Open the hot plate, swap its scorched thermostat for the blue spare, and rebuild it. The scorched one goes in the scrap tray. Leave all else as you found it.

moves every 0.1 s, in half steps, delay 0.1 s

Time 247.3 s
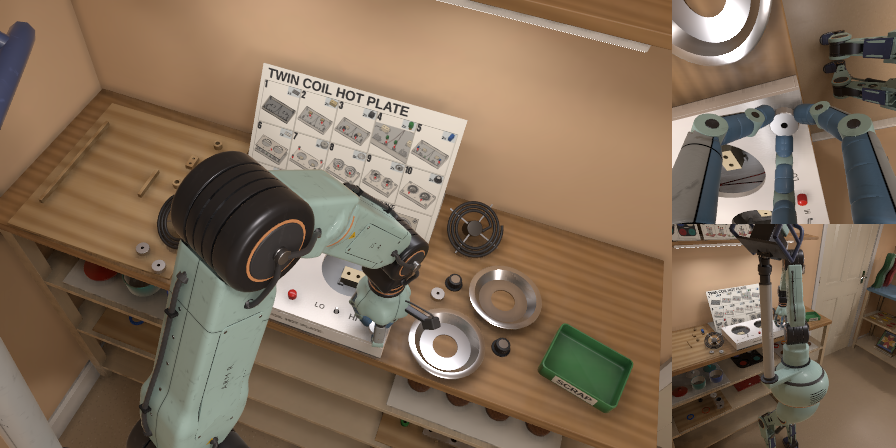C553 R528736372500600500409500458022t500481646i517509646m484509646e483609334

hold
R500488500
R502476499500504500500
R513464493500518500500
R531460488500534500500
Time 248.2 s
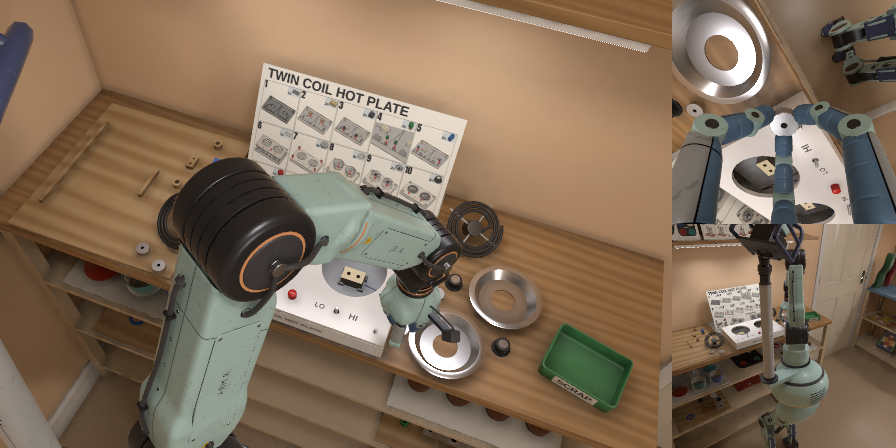C553 R541729367500600500400500492022t500481646i516509645m484509646e485609332

R610536455499562498500
R609540456499562498500
R604546459499560498500
R595554461499558498500
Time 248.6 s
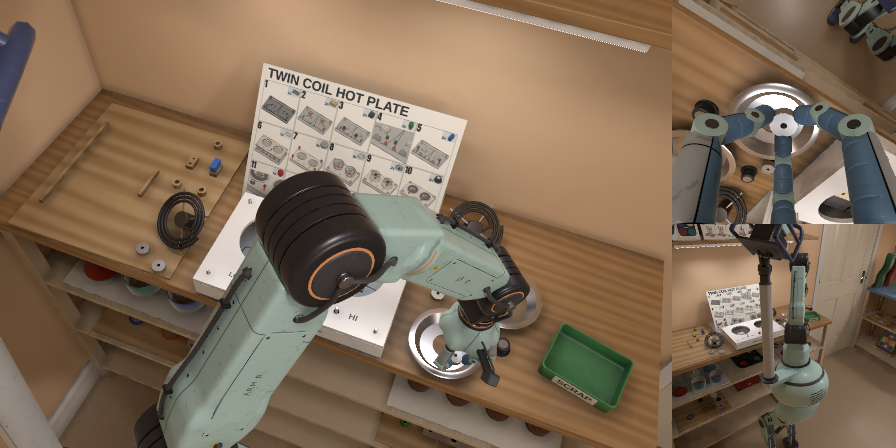C553 R564736357499600500408499538022t500481646i516509645m483508646e503617334

R571558471499544498500
R544554483500528497500
R520538493500514497500
R506522498
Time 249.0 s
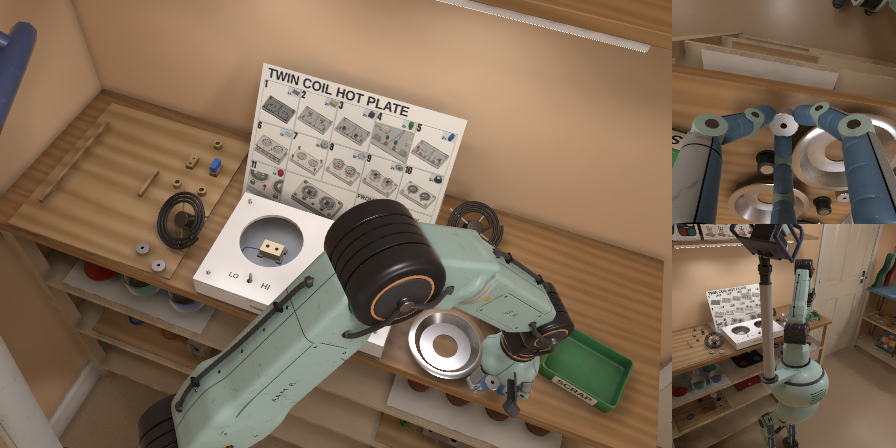C553 R580748351499600500425499567022t500481646i516509645m483508646e518627335

R500510500
hold
R500500500
Rt500515492i484489490m517490490
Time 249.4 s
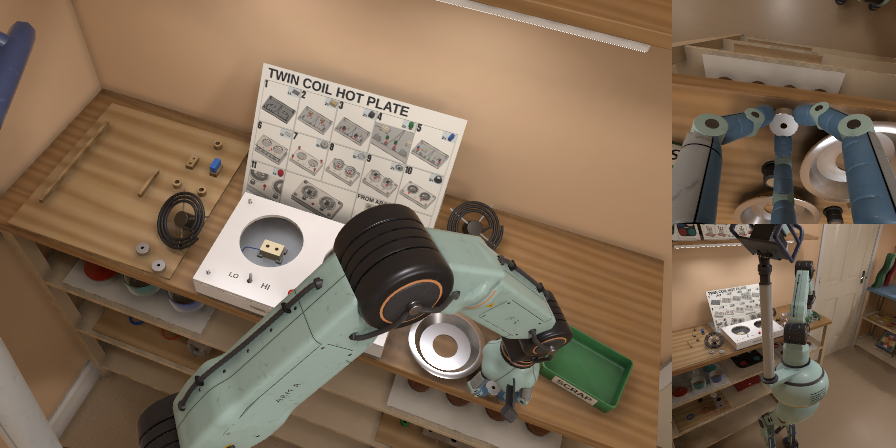C553 R581751351500600500427500568022t500481646i516509645m483508646e520629335

hold
hold
R500500500t500508497i491494496m509494496
R500502500t500500501i499500500m500499500
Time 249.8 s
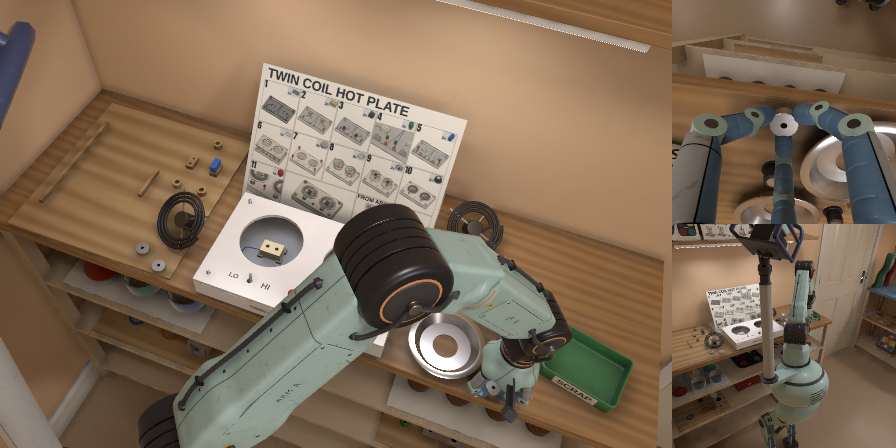C553 R581751351500600500427500568022t500481646i517509645m484509646e520629335

R500500500t500498500i501501500m498501500
R500496500t500496500i503502500m496502500
R500484500t500491499i507505500m492505500
R500472500t500491500i508505500
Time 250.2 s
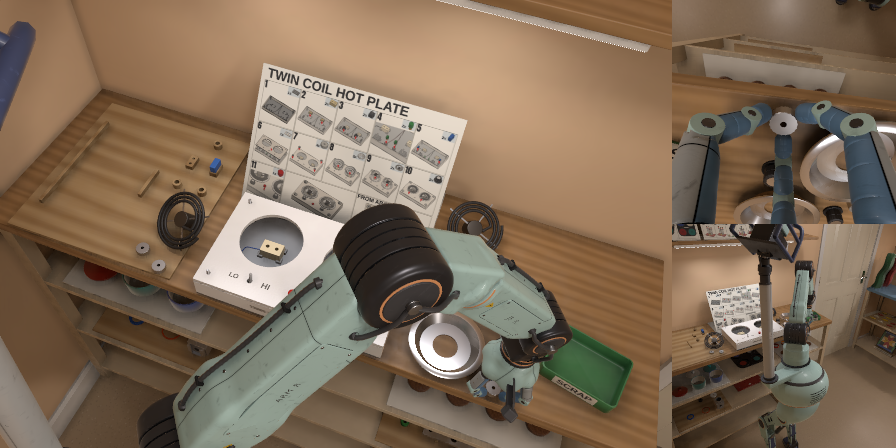C553 R581751351500600500427500568028t500477647i519510646m481510646e520629335

R500466500t500494500i505504500
R500468500t500499500
R500480500i501500501
hold
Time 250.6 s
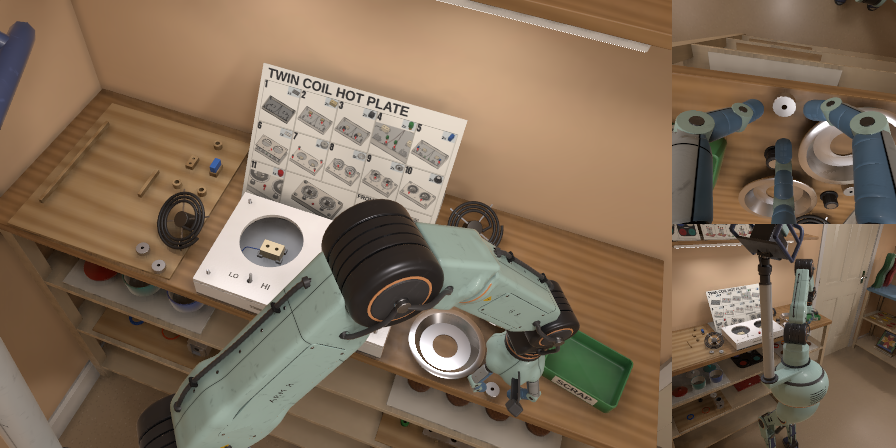C553 R581744351500600500427500568043t500470647i525515646m474514647e517626334

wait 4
R500502500
hold
hold
hold
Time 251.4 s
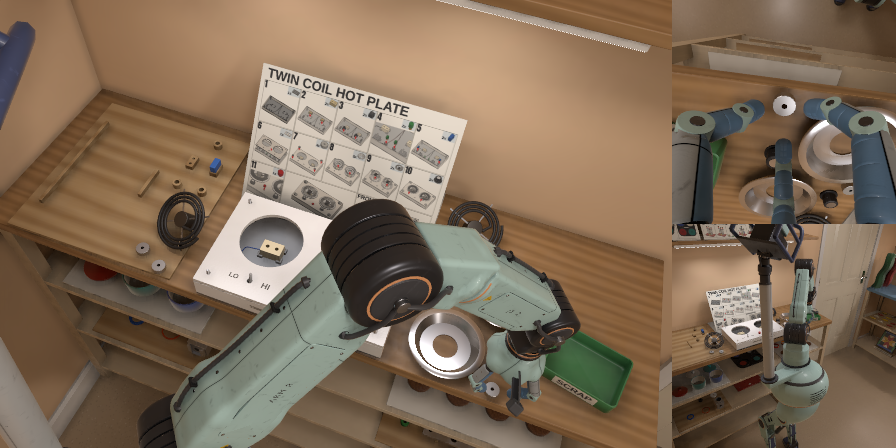C553 R581744351500600500427500568043t500471646i526514647m474514647e516625334

R481494508500502500500t500488500i510506500m490506500
R460488519t500476500i520512500m480512500
R435478532500504500500t500466500i529517500m471517500
R413470543500506500500t500465500i531518500m469518500
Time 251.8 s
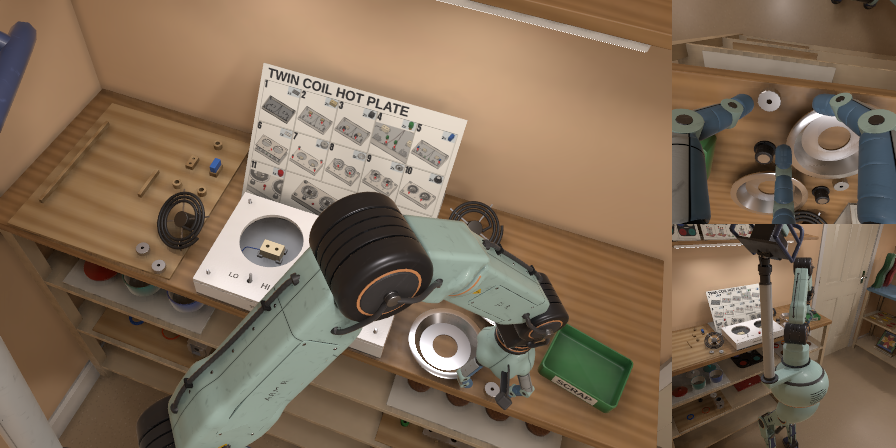C553 R575742353500600500427500569072t500455647i538521647m462521647e513623334

R400468550500510500500i522513499m478513499
R397470552501514502500
R394474552500522503500
R394478552500532503500
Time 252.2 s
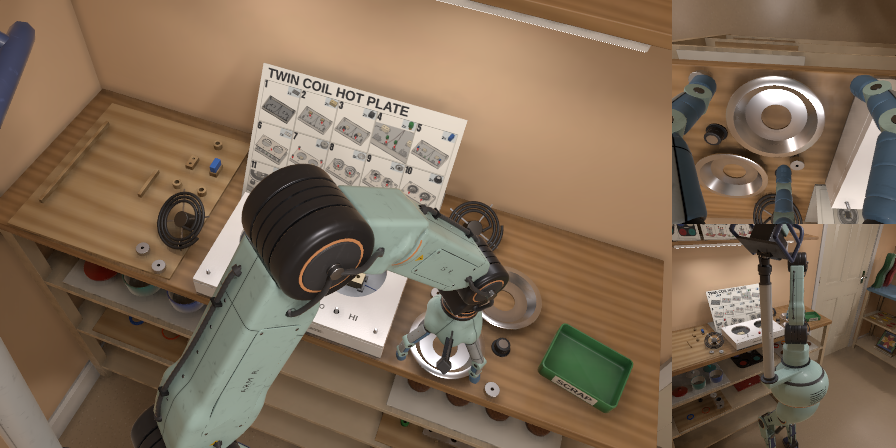C553 R553736364501600500434500575132t500426647i564537647m436536647e498615335

R394482552501540502500
R393484553501546502500
R393486553501548502500
R393488553502550503500
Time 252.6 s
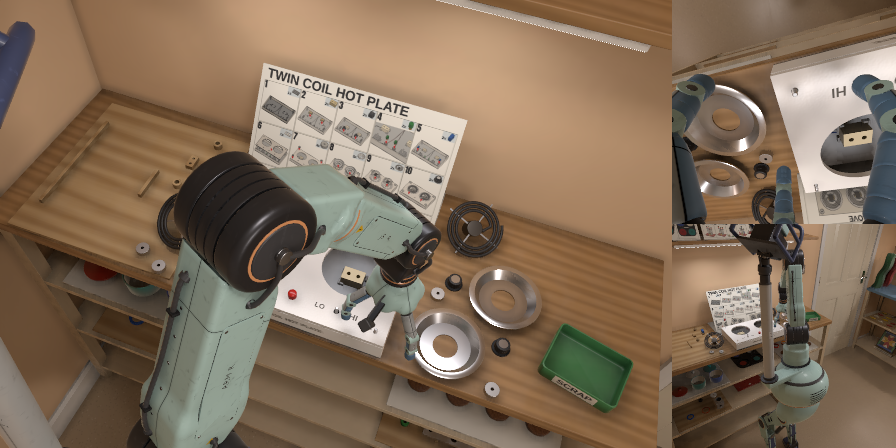C553 R530732375501600499461501592133t500425647i564537647m436537646e483609334

R393494553501554504500
R394498555501560504500
R394502555501564502500
R400502550501562502500
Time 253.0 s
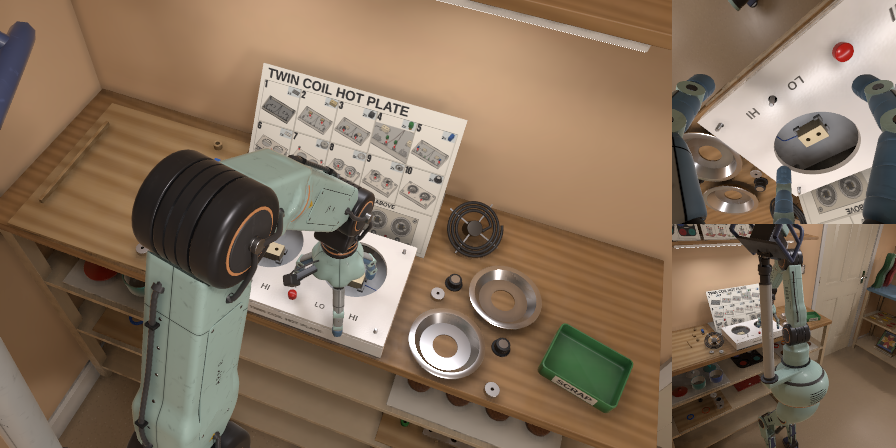C553 R507730387501600499503501600133t500425647i564537647m436537646e475607333

R424502538502548503500
R450502526502532503500
R475502513501516502500
R492502506501506502500
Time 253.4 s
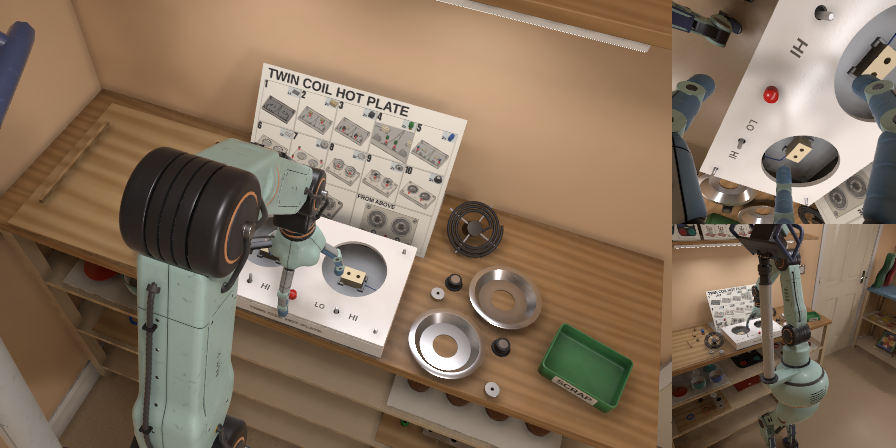C553 R492731394501600500533500594133t500425647i564537647m436537646e472607335

hold
hold
R501514502
R500532503
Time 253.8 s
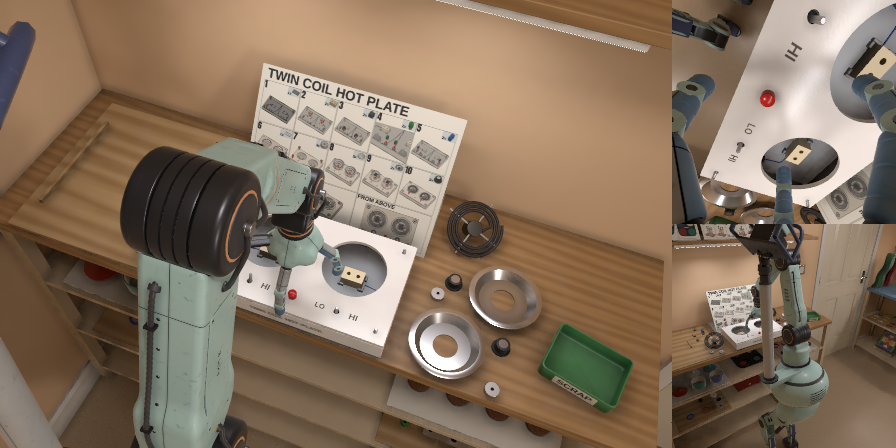C553 R492731394500600500535500594133t500425647i564537647m436537646e472608335

R500542503
R501542502
R501530502
R500518500
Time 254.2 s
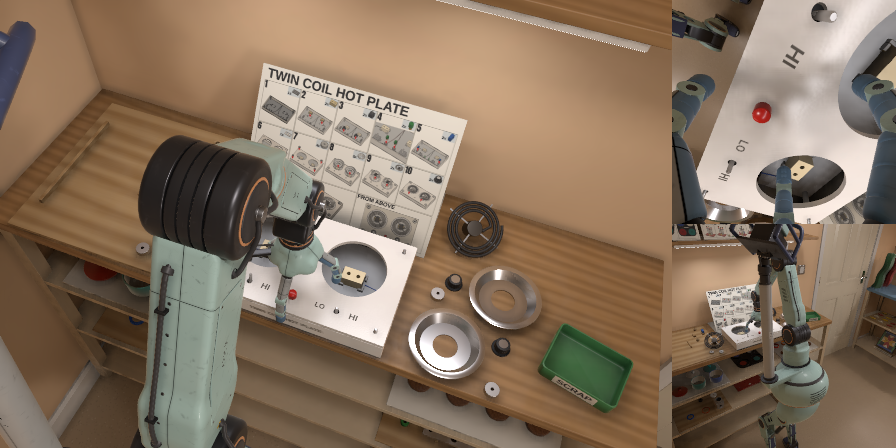C553 R492740395500600500535500594133t500425647i564537647m436537646e474610341

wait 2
R500500500
hold
Rt500507500i495497500m506497500
Rt500513500i490494500m511494500
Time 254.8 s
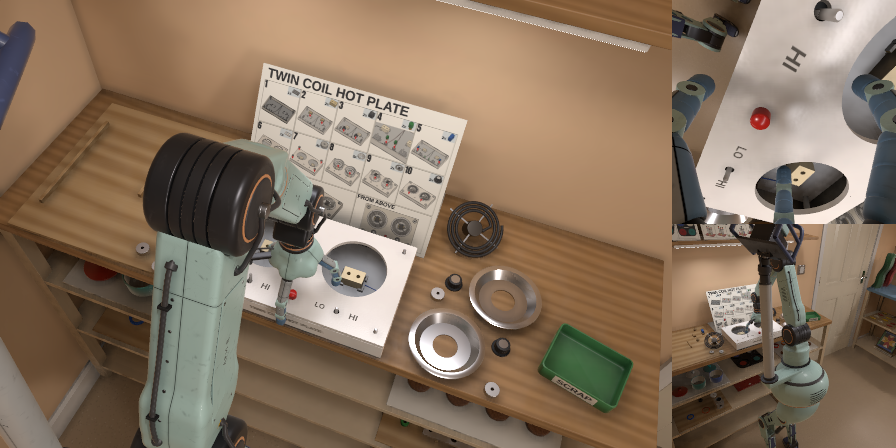C553 R492742395500600500535500594133t500425647i564537647m436537646e474611343

Ri490494500m511494500
Rt500508500i490495500m509495500
Rt500497500i496498500m501500500
Rt500501501i491495501m511493501
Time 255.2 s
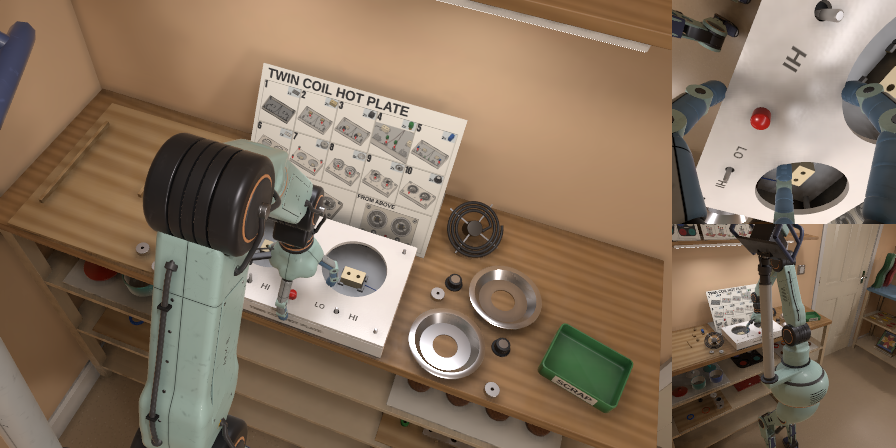C553 R492742395500600500535500594111t500436647i555531647m445532646e474611343

Rt500521501i468481496m534480496
Rt500541496i448470484m553469484
Rt500547493i443468478m557467478
R499496498
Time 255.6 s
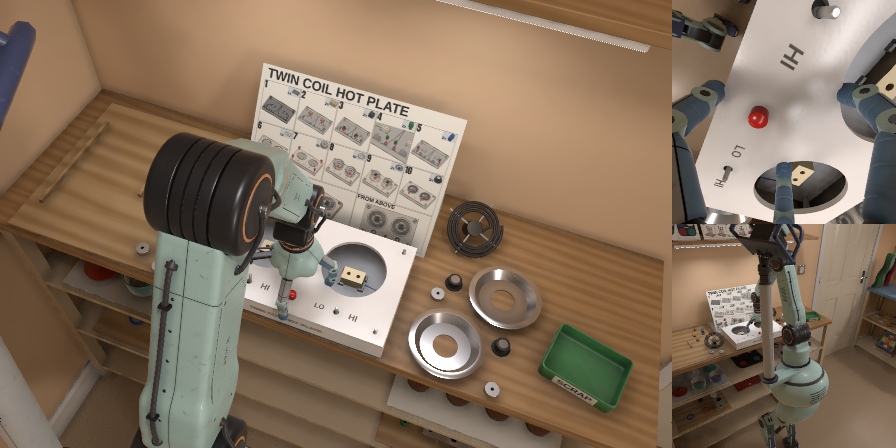C553 R492742395500600500535500594107t500435647i551529647m449530647e474611343

R499492498i447467479
R499488498i448465479m553466478
R499480498500498500500t500544494i451466481m550467480
R500474497t500539496i456468485m546469484
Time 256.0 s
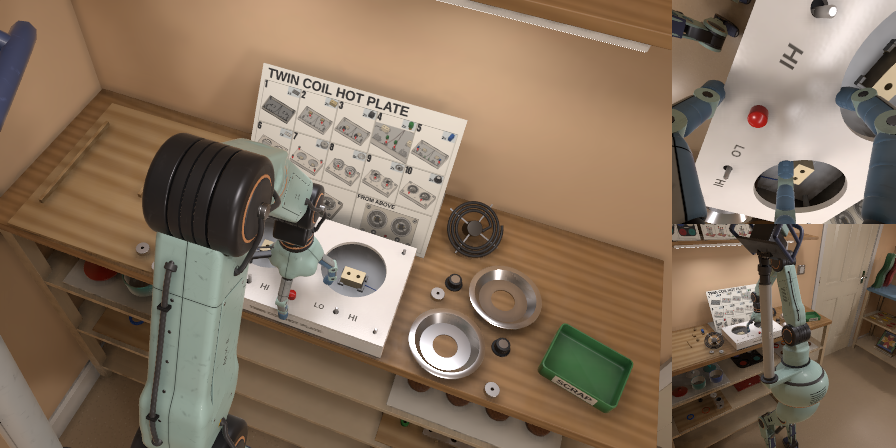C553 R492741395500600500535500594105t500435647i549531647m451531647e474611342

R499472496t500536497i460470487m542470487
R498472497t500534498i463470489m540471489
R498474497503500500500t500532499i465471491m538472490
R499482496t500531499i466471491m536472491
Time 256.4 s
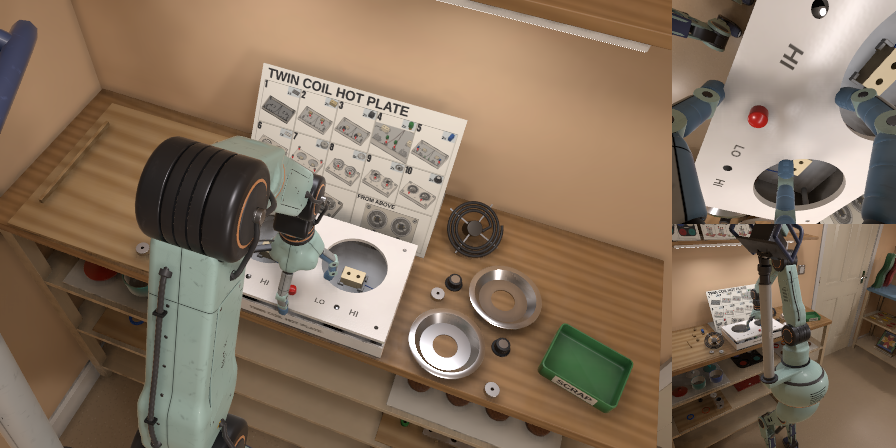C553 R492736395500600499534501594105t500435647i548531647m451531647e473609340

R499490496i467471491
Ri466473491m534473491
Rt500535499i465474491
Rt500538498i463473490m535473490
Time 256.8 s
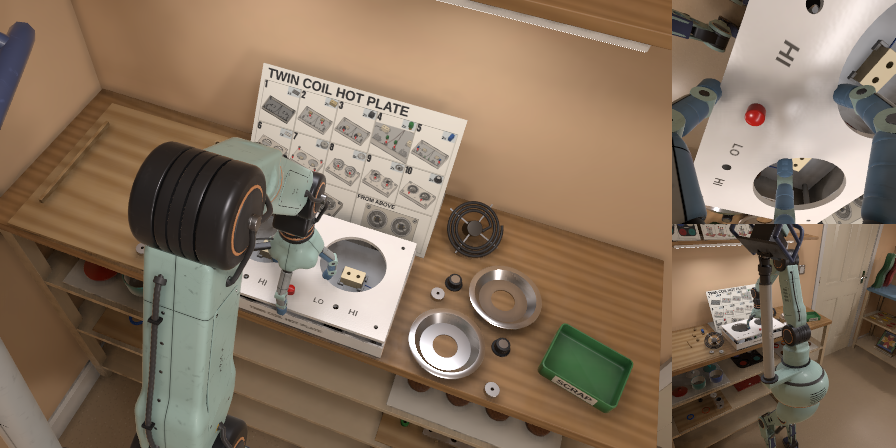C553 R492734394499600499534501594106t500432647i550528647m452529647e473609338

hold
Rt500537498m536472489
R500492500
R497482500t500536499i465473491m534472490
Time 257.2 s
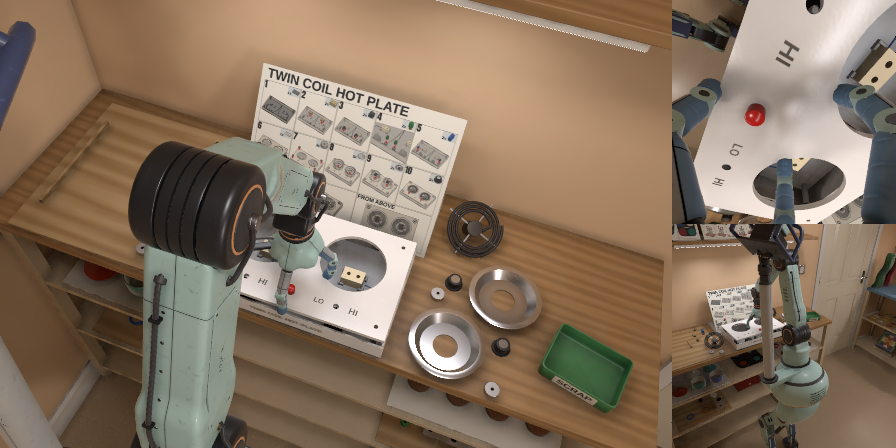C553 R492734395499600499534501594105t500432647i550528647m451529647e473609338

R488470501502496499500
R468456503502488499500
R445448505503482500500
R421450507501474502500t500538499i465472490m535472490
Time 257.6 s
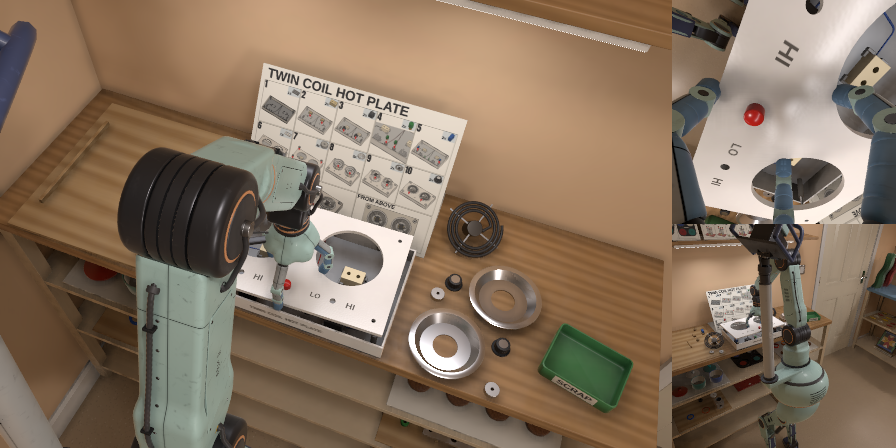C553 R489728395500600500530500595105t500431647i549528648m451528647e470607334

R408454510501470502500
R405456512501468502500
R405456512501468502500
R403458513501466502500t500540498i465471489m535472489
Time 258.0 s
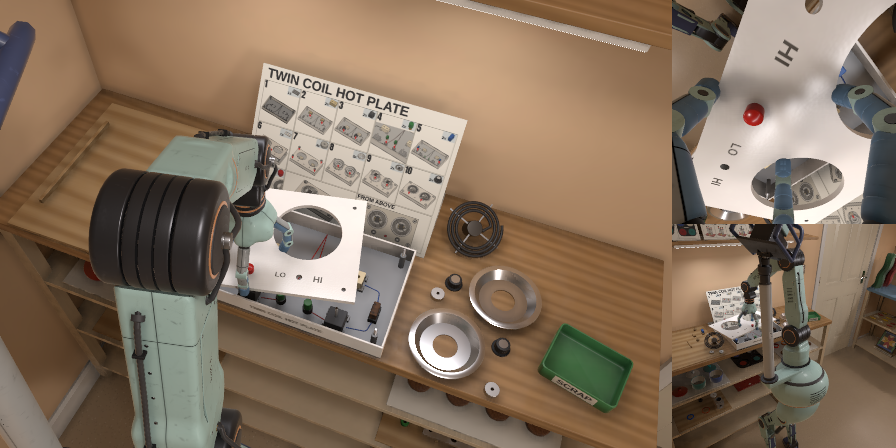C553 R470719397499600500509500600105t500431647i549527648m451527647e466605327

R404466520501466502500
R409478534502464503500
R412490549502462503500t500539498i466472489m534472489
R413498558502460503500i467472490m533472490
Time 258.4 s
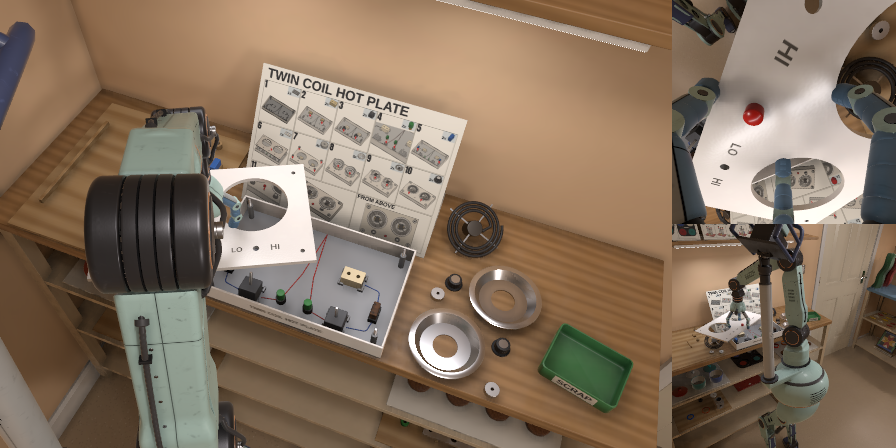C553 R449712402499600500484500599105t500431647i549527648m451527647e464605328

R414504562504460502500
R415506564504460502500t500538499i469473491m530473491
R417506563504460502500t500537499i471474492m529474492
R418506564504460502500
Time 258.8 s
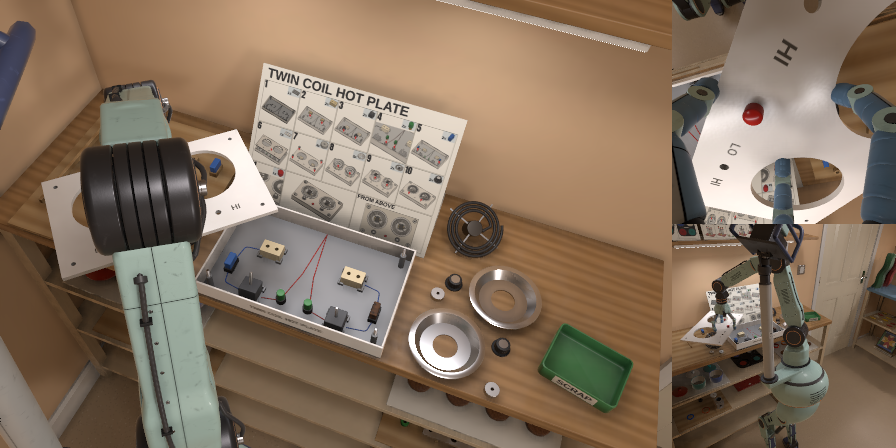C553 R431713415499600500455500589106t500430647i549526647m451527647e458610342

R426514568502460503500t500536500i472474493m527474493
R437524573502464503500
R449534579504468502500
R458544582504468502500
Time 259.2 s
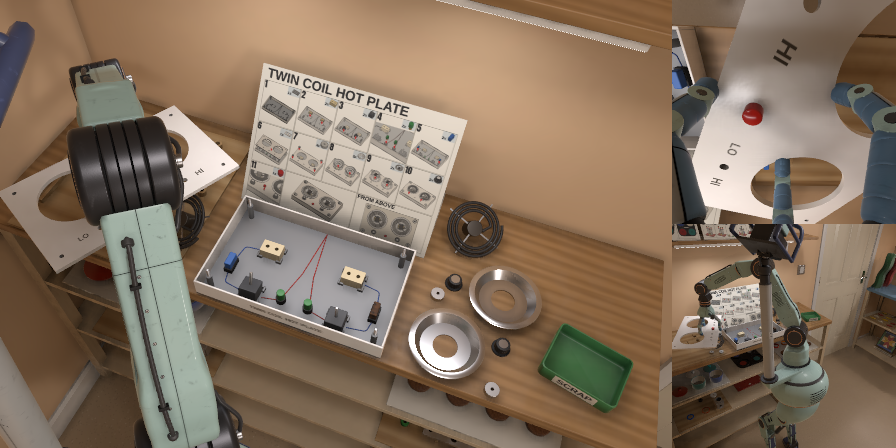C553 R414716430499600500431499572106t500430646i550526648m450526647e448618357

R464548583504470502500t500538499i472474492m528474492
R466550586504470502500
R466550586504470502500
R467550581504472502500
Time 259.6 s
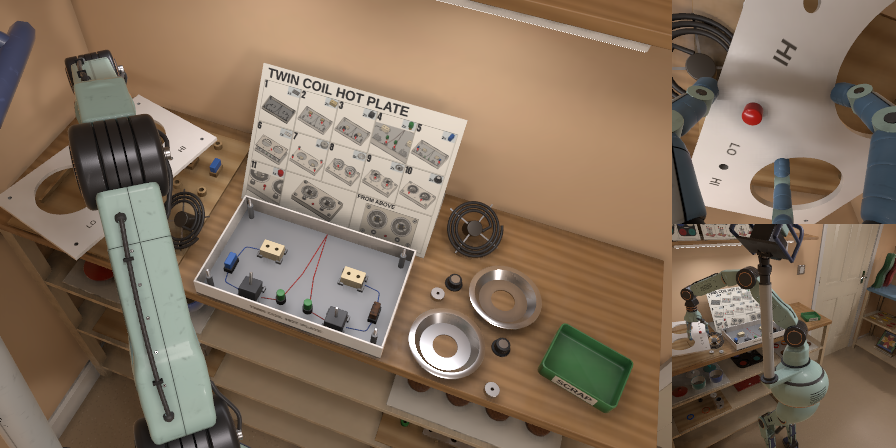C553 R405727448498600500416499554106t500430646i549526648m450526647e440634373

R473550569504476502500i473473492m527474492
R482552547504484502500
R491552529504490502500i474473493m526474493
R498542511
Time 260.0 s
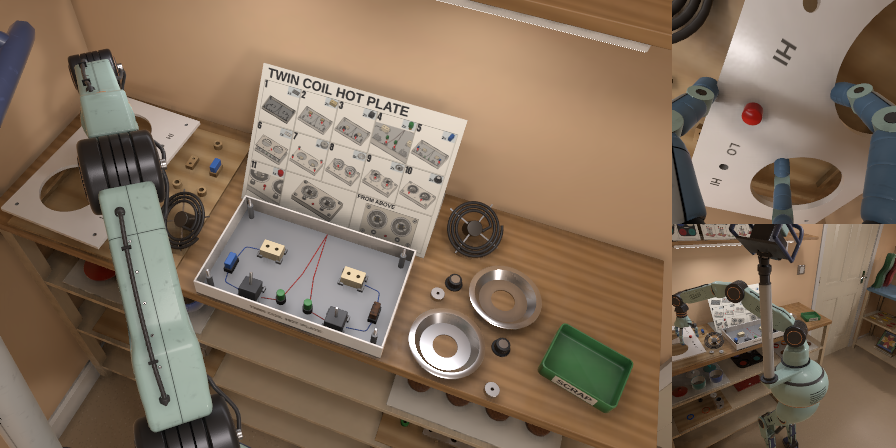C553 R399738462498600500408498538106t500429646i550525647m450526647e434653385

R501532502t500537499i475474493m524474493
R501516502
R501506502
Rt500537500i476475494m523475494
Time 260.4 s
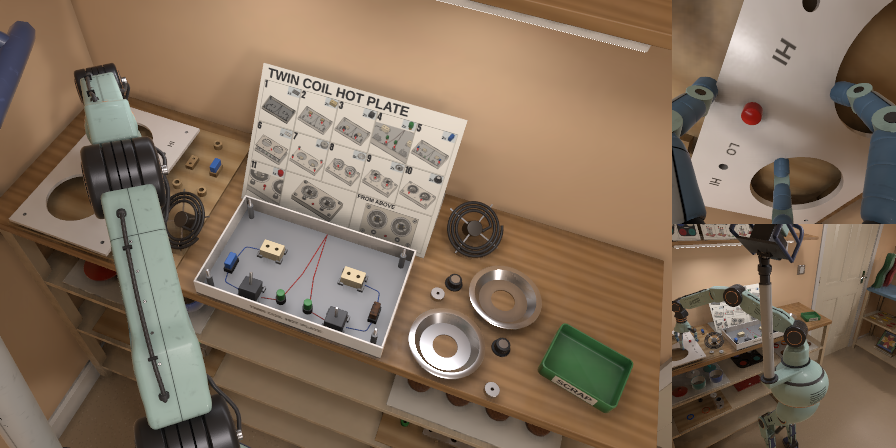C553 R399746464498600501407498536106t500429646i550525647m450525647e433657387

hold
Ri478475494m521475494
hold
R500496500500500503500
R499500498t500530502i479482496m520482496
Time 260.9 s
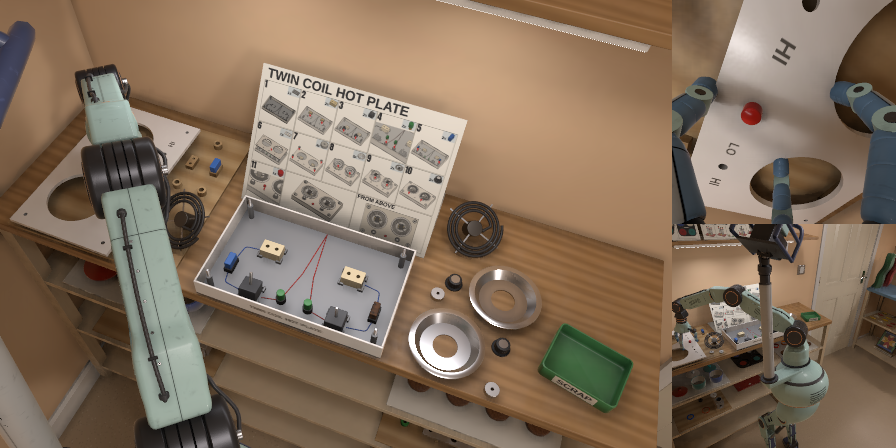C553 R399747464498600501407497536106t500429646i550525647m450525647e433657387

R502500499t500511502i493492500m507492500
R502496499t500499500i501500500m499500500
R500492500t500497500i503501500m497501500
R500492500t500495499i505503500m495503500
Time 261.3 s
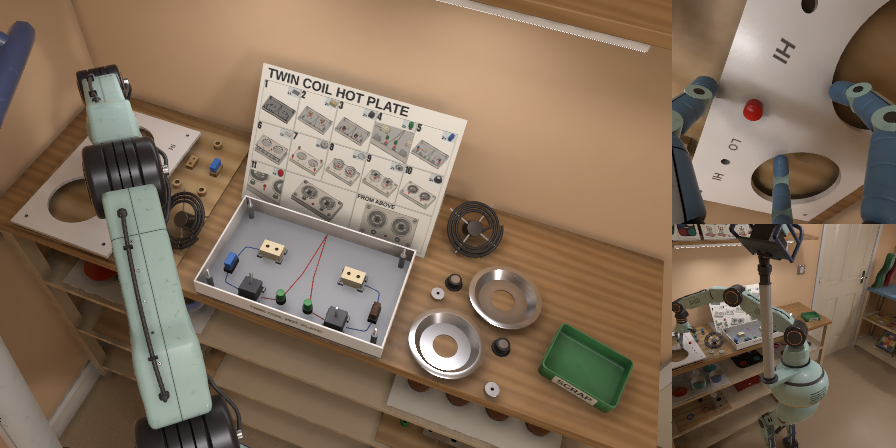C553 R399746464497600501407497536105t500429647i550524648m450524647e433657387

R500484500t500491499i514511500m485511500
R500470500t500497500i512511499m487511499
R499460498t500501501i509509499
R500458497m497504499
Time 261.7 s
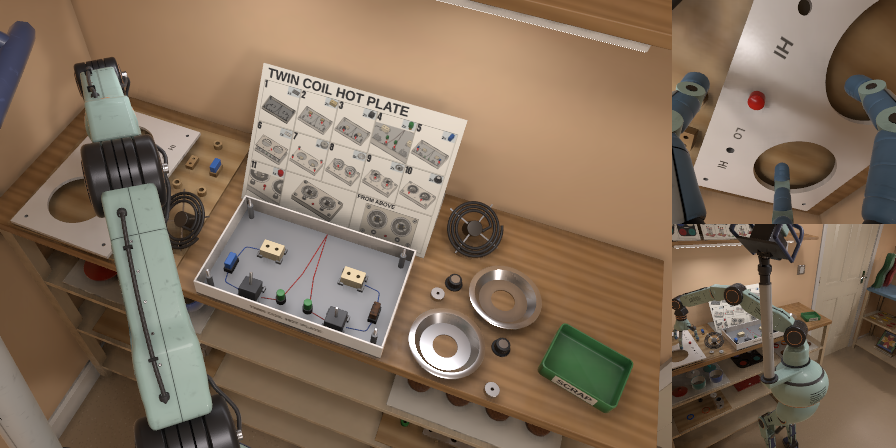C553 R399741464497600501407496536132t500421646i562534648m437534647e434655386

R500472500t500503500
R500490500t500502500m500501500
Rm500501500
hold
R502500499500502500500t500505500i497499500m504498500
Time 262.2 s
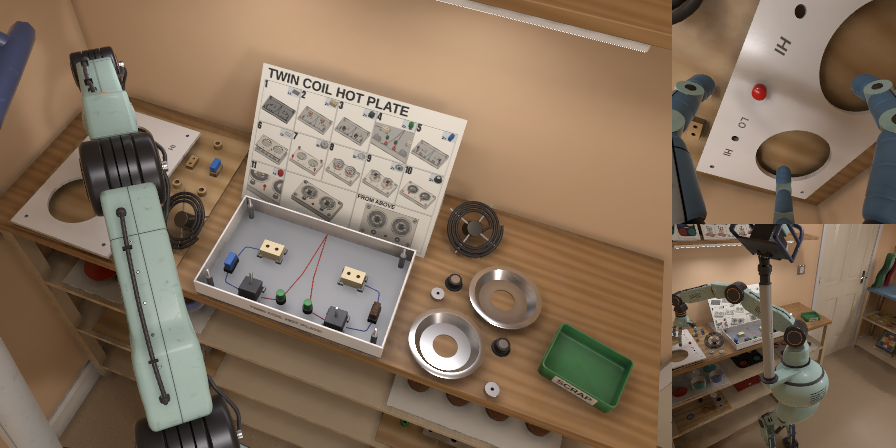C553 R399737464497600501407496536133t500425646i564536647m436537647e434653385

R516496491500512500500t500512500i490495500m510494500
R535488480499524498500t500512500m510494500
R562480460499540498500t500509500i491495499m510494500
R585474446498556501500t500505500i491495500m510494500
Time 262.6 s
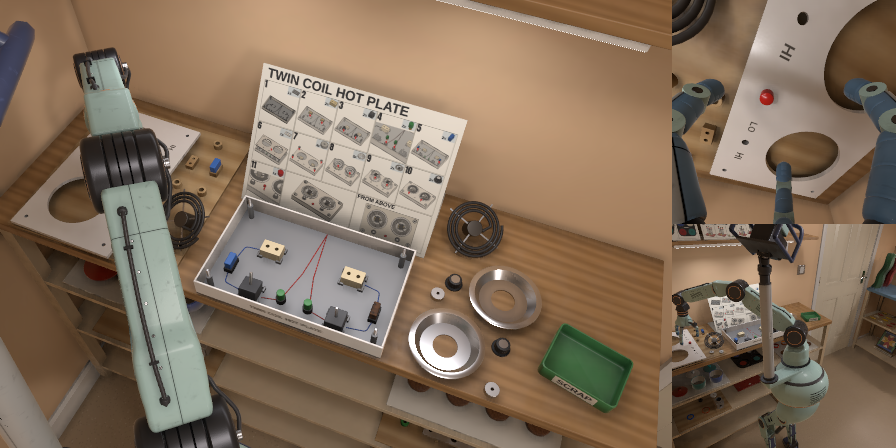C553 R402735462497600501411497545115t500435647i557533647m443532647e436649383

R599470439498566501500t500504500i490494500m510494500
R602468436497568500500t500505500i490494500m510494500
R602470436496568501500t500507500i490494500m510494500
R602472436496570501500t500508500i490494500m510494500
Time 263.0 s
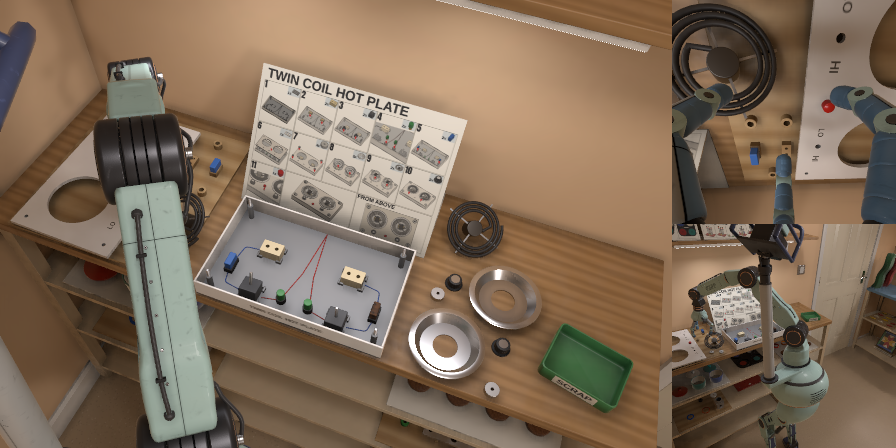C553 R423729449497600502440497580094t500442647i546527647m455526647e448630372

R604478435494570499500t500508500i490494500m511494500
R604486435496570498500t500508500i490494500m511494500
R604492435497570500500t500511500i489494500m511494500
R605496434497570500500t500512500i489494500m510494500
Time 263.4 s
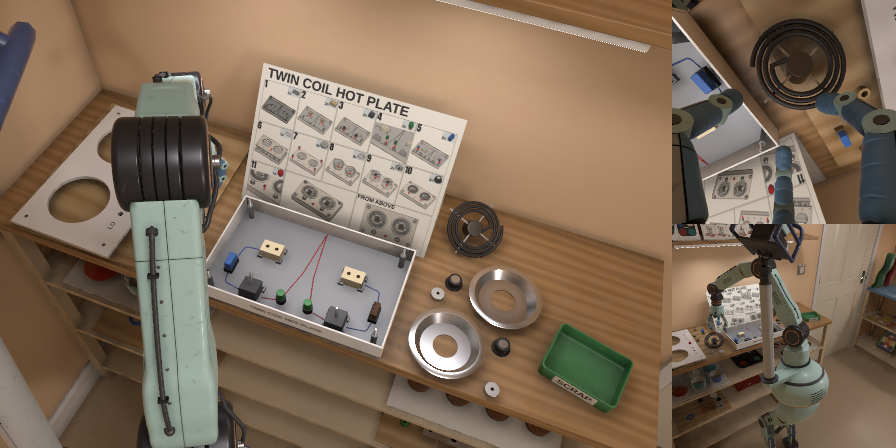C553 R445725434498600502489498599069t500451647i535520647m467519647e459619359

R604498435496570498500t500512500i495497500m505497500
R605498437496570498500t500512500i495497500m504498500
R606498435497570500500t500506500i498499500
R605498434497572500500t500508498i485492495m514492495
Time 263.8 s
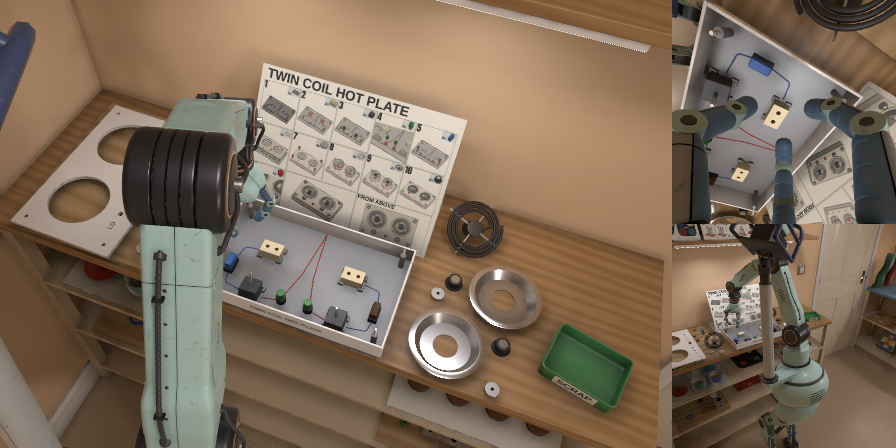C553 R468724420498600501542500591046t500466647i526515647m475514647e467612347

R604502435497570500500t500503500i498499500m501500500
R605506437499570498500t500511497i487493495m512493495
R605512437498570497500t500502501i506503502m494503502
R605520437496568498500t500500501
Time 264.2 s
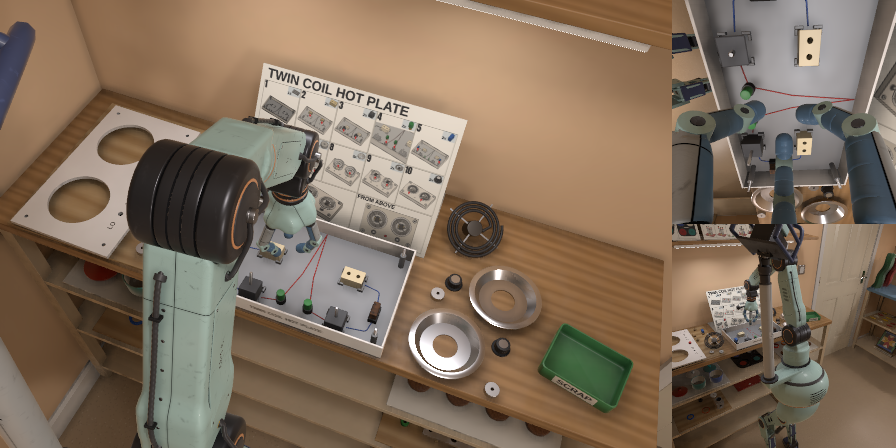C553 R491724405498600501583501556030t500473646i518511645m482510645e472609339

R603524438497568500500
R605526437499570498500
R603528438498568497500i501501500
R595526441498564497500
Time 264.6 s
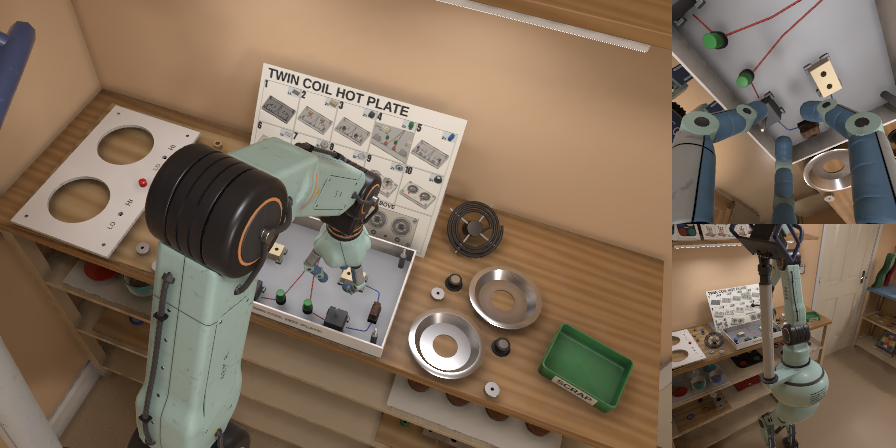C553 R514729391499600501600501506037t500474647i523513647m478513646e478609337

R578520454499550498500
R554514469499534498500
R528508484498518497500
R509502496
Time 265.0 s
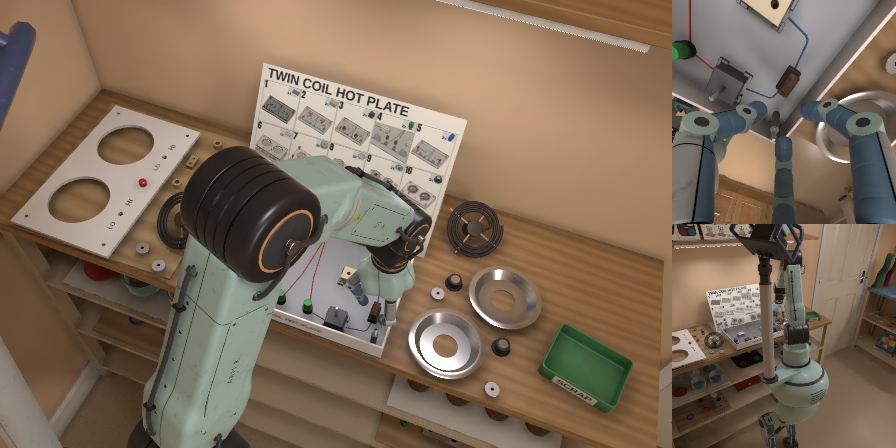C553 R530734381499600500595501468037t500474647i523513646m477513647e485611337

hold
hold
R499520516
R499542530502500499500
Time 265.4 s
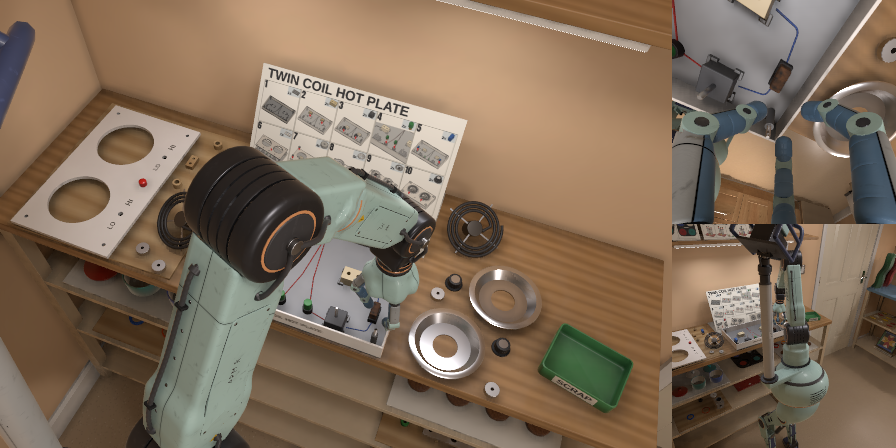C553 R531734380500600500594500466037t500474647i523513646m477513647e485611338

R498550531
R498548521
R500538510
R500524503
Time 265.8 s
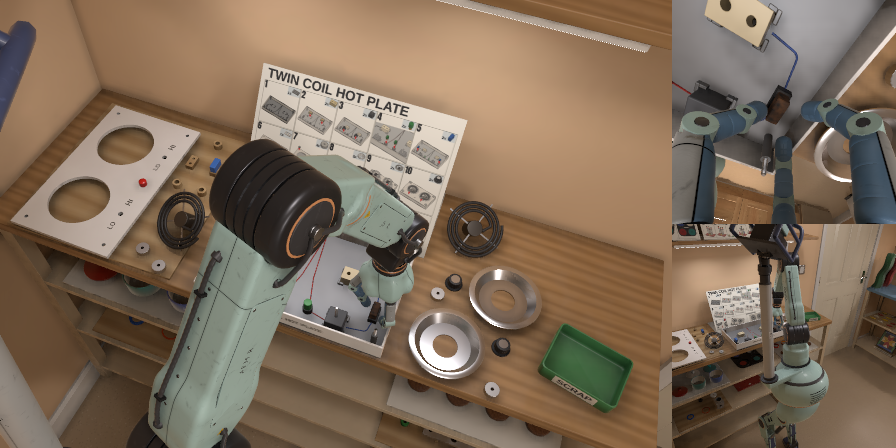C553 R531744386501600500594499466037t500474647i523513646m477513647e490616345

R500512500501498502500m500502500
hold
hold
Rt500506500i496499501m506500501
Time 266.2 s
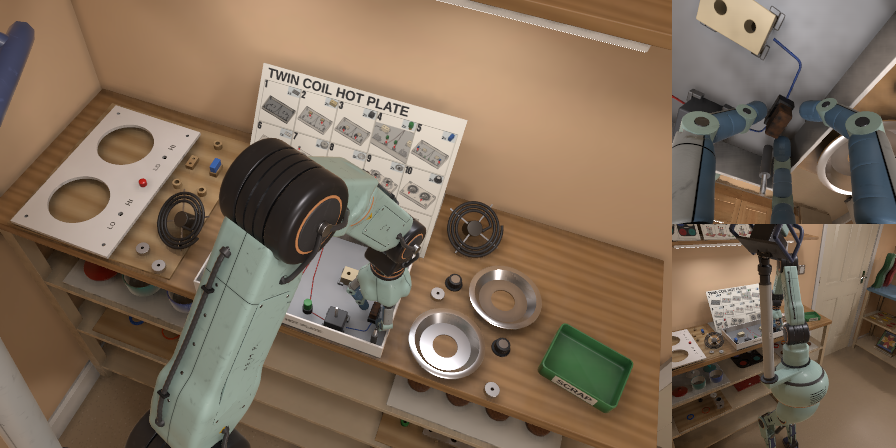C553 R531747386500600500594500466036t500474647i523512646m477511646e492617347

Rt500512500i490496501m511496501
Rt500512500i490495500m511496500
Rt500504499i494497498m506498498
Rt500511493i487493491m513493491
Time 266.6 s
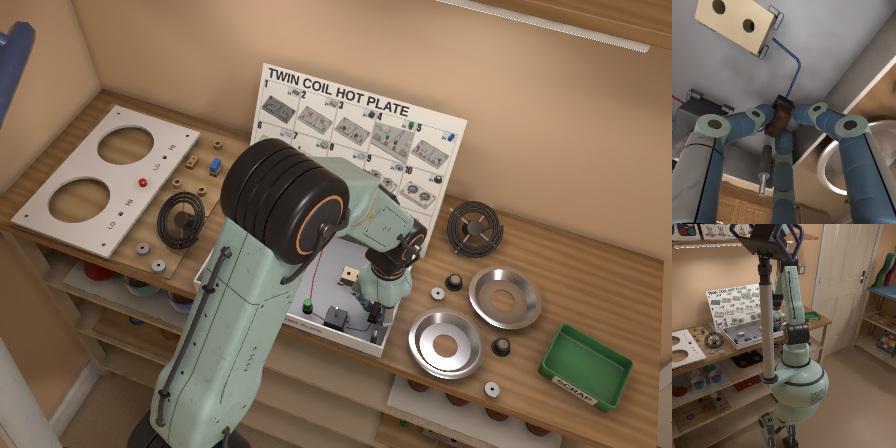C553 R531747386500600500594500466019t500481648i515508647m486508647e492617347

Rt500521487i477487482m523486482
Rt500527483i473483478m526483478
R502496499t500527483i482485485m518485484
R502494499t500528483i483484486m518484485
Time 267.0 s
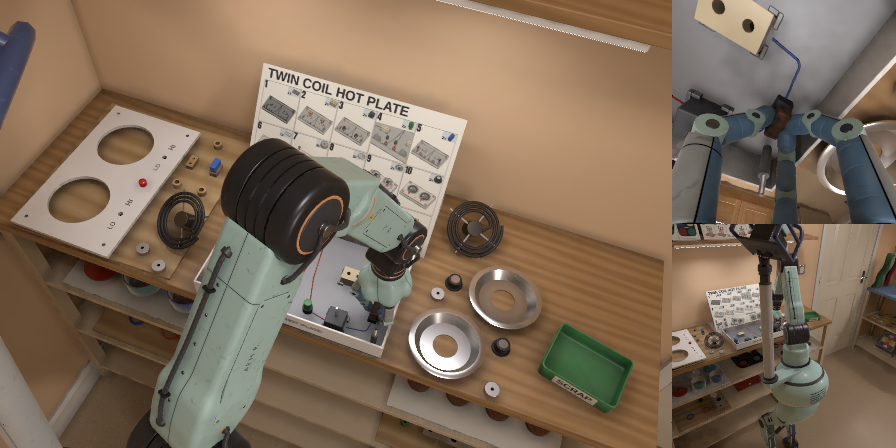C553 R531747386500600501594500466008t500482646i505507641m494507641e492617347

R502492499t500527484i480485483m522484482
R502488499m522484481
R500474497i479484482
R500458497499502498500
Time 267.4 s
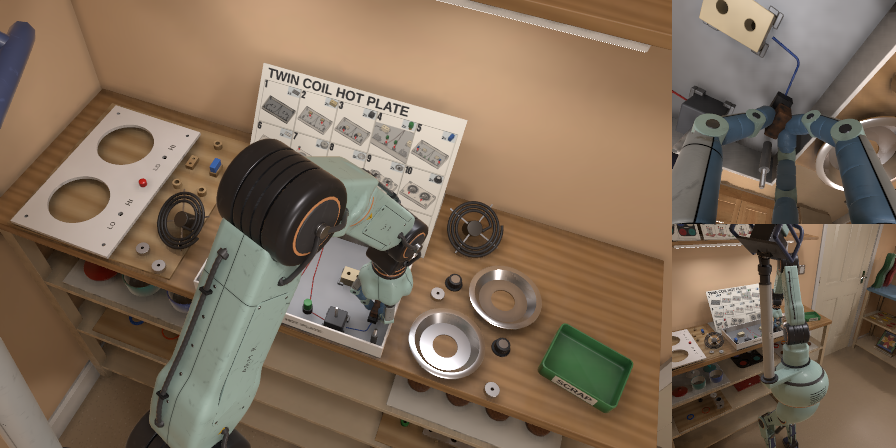C553 R531745386500600501594500466007t500483646i505507641m495507642e491616346

R502452499
R500456500500500500500
R499474498
hold
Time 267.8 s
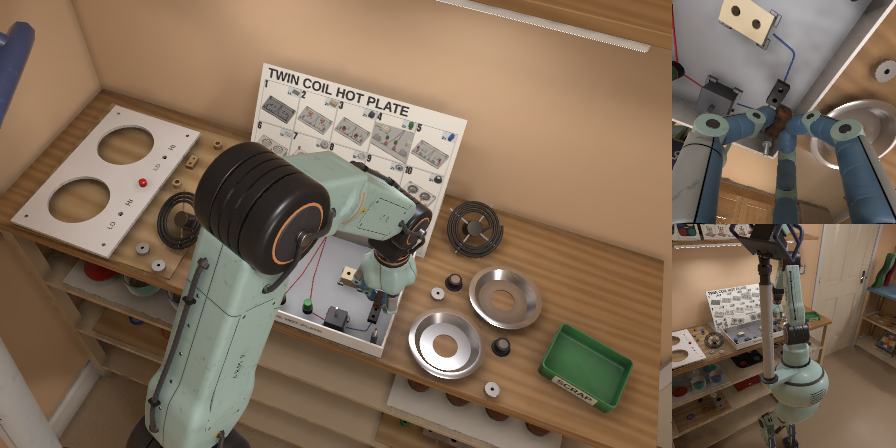C553 R531735386501600501594500466007t500483646i505507641m495507642e487613341

R500500500
hold
R503500500
R518500494
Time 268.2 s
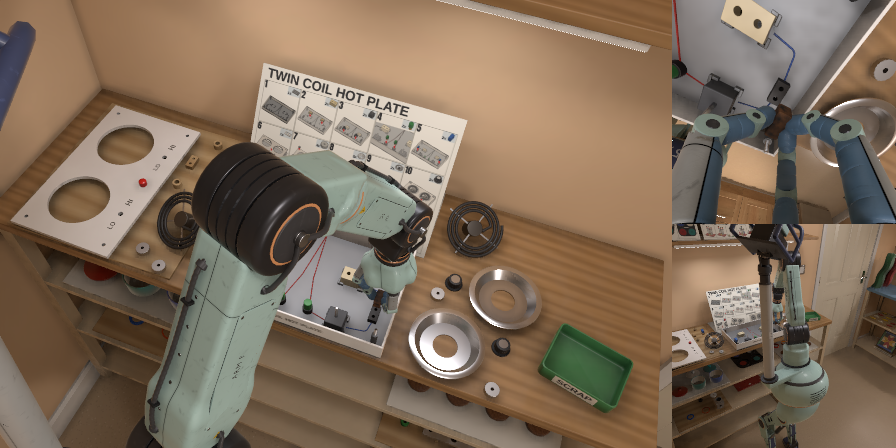C553 R531735386500600500594500466007t500483646i505507641m495507642e486612340

R541500488
R572500480
R596500472
R607500467
